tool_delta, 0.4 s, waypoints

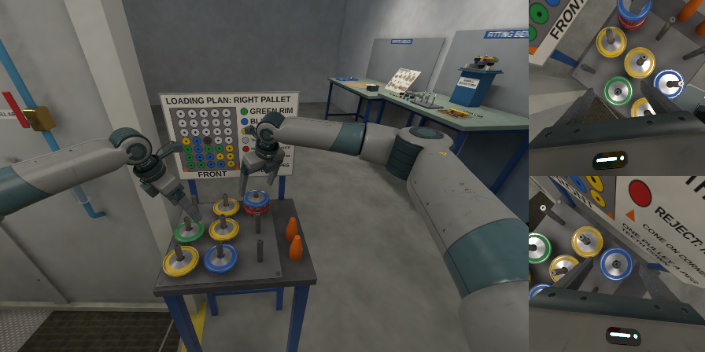R -28 445 638, -19 94 27, 83 0 56, 108. L -242 444 515, 22 94 26, 76 0 -65, 108. Base. Camera 560, 0 53 85, 100 0 0

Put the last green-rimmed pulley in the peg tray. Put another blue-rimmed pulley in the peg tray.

R487501554500501500500 L466499584500500500500 B500500500
